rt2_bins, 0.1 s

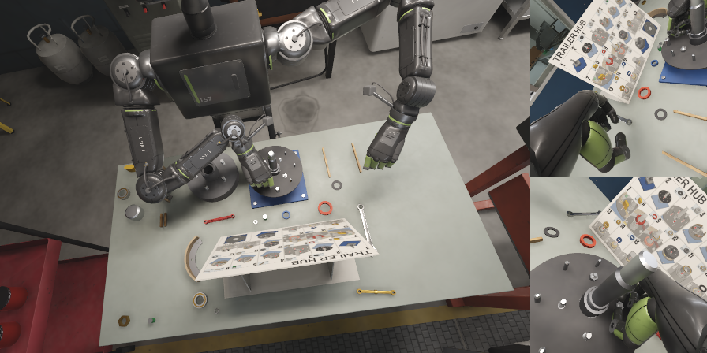R 282 83 925, -1 5 -100, 93 36 1, 2, tips 16 34 106, 18 60 107, 6 43 68, -10 40 60, -21 40 54. L 317 404 1014, 1 1 -100, -76 65 0, 8, tips 18 -30 106, 18 -63 108, 7 -43 74, -10 -40 66, -22 -39 60. Base. Camera 646 126 1761, -41 -5 -91, 13 98 -11

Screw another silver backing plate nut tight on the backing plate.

0 129 128 127 126 127 167 238 128 128 128 128 128 128 128 128 128 128 128 128 128 128 128 128 128 128 128 128 128 235 128 128 128 128 128 128 128 128 128 128 128 128 128 128 128 128 128 128
